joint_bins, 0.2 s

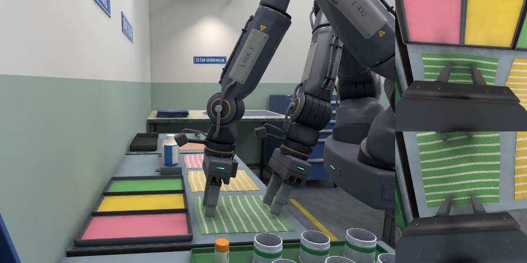R joints -65 70 -7 96 -45 24 85, 333 211 19, 33 11 -94, 30 -95 -1, 46. L joints -9 45 -22 108 -19 18 28, 472 252 17, 15 4 -99, 30 -95 1, 46. Torso joints 530. Base. Camera 354 868 291, 23 -96 -16, -97 -23 0

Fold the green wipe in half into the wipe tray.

128 130 127 127 128 126 129 108 128 130 128 128 128 126 128 107 128 128 128 128
